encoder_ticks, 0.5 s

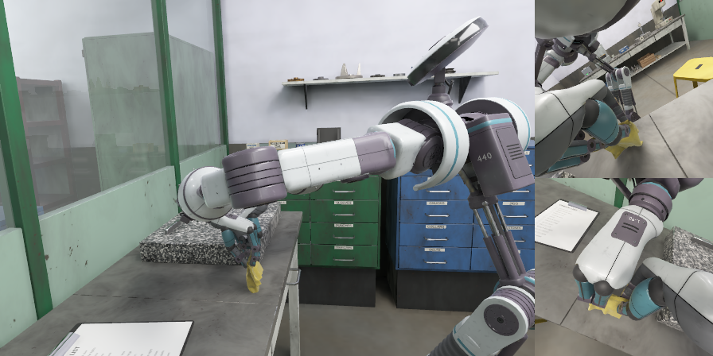R joints 96 -19 -88 83 60 -76 63, 424 500 937, -35 -4 -94, 69 67 -28, 0, tips 21 47 154, 25 68 156, 9 56 78. L joints 45 89 -38 100 127 -106 -124, 378 545 942, -23 -15 -96, 69 67 -27, 0, tips 22 -48 151, 25 -70 153, 9 -56 78. Torso joints 473. Camera -532 1104 1401, 80 -56 -19, -58 -81 -4
3138,1835,1048,2996,2730,1185,2767,0,21,47,154,25,68,156,9,56,78,2555,3057,1614,3188,3491,839,641,0,22,-48,151,25,-70,153,9,-56,78,473

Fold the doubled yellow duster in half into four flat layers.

3136,1879,1006,3102,2506,1283,2873,0,22,63,149,27,51,150,9,56,78,2563,3165,1607,3304,3399,1013,642,0,22,-53,150,26,-63,151,9,-56,78,472
